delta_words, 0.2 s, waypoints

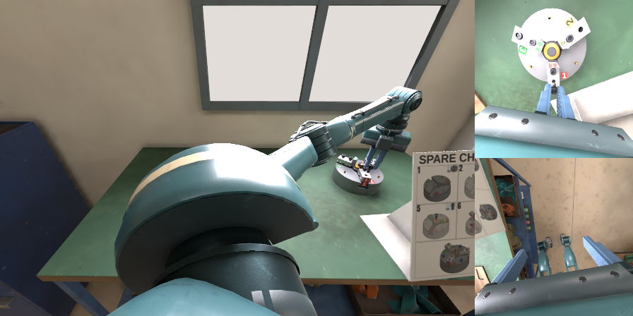R 451 157 -81, 0 100 0, 18 0 -98, 110. L 439 361 503, 1 100 0, 85 0 -53, 12. Base. Head 80 34. Camera 490, 0 56 83, 100 0 0

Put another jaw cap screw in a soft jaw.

L left 1 down 3 away 1 tipleft 1 close 5 B500500500 E500500
